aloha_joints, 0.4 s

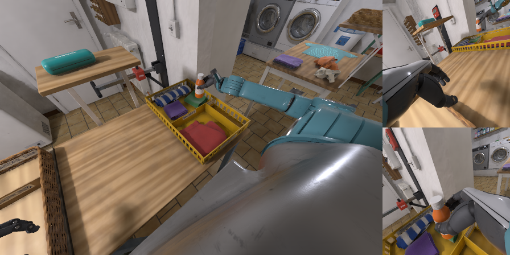R joints -4 66 1 112 16 -43 125, 534 -468 205, 74 37 -56, 45 -89 0, 39, tips 15 20 124, 21 74 125, 4 74 125. L joints 51 96 -74 126 120 -19 -28, 355 283 163, -2 -39 -92, -84 51 -20, 41, tips 15 -19 125, 21 -75 125, 4 -75 125. Torso joints 337. Base. Head -40 52. Camera 116 -49 587, 48 -40 -78, -64 -77 0
[0.886, 1.668, -1.295, 2.208, 2.093, -0.331, -0.491, 0.43, 0.015, -0.019, 0.125, 0.021, -0.075, 0.125, 0.004, -0.075, 0.125, -0.073, 1.160, 0.022, 1.950, 0.277, -0.750, 2.188, 0.41, 0.015, 0.020, 0.124, 0.021, 0.074, 0.125, 0.004, 0.074, 0.125, 0.337, 0.000, 0.000, 0.000, -0.698, 0.899]

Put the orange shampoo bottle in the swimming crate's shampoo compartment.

[0.886, 1.668, -1.295, 2.207, 2.094, -0.331, -0.492, 0.43, 0.015, -0.018, 0.125, 0.021, -0.075, 0.125, 0.004, -0.074, 0.125, -0.280, 1.069, 0.276, 1.957, 0.287, -0.752, 2.114, 0.25, 0.016, 0.041, 0.119, 0.019, 0.061, 0.122, 0.004, 0.066, 0.123, 0.337, 0.000, 0.000, 0.000, -0.696, 0.898]
